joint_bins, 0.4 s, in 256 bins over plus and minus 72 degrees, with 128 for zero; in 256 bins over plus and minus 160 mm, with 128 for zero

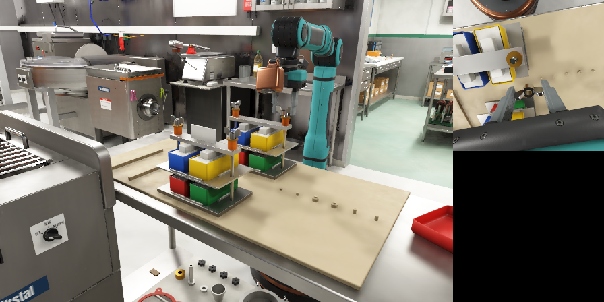R joints 8 -7 93 0 93 5, 576 -69 239, 0 1 -100, 22 98 1, 47. Base. Camera 1561 106 465, -88 -32 -34, -35 94 1

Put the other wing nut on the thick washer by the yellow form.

131 125 129 128 129 153 85 128 128 128
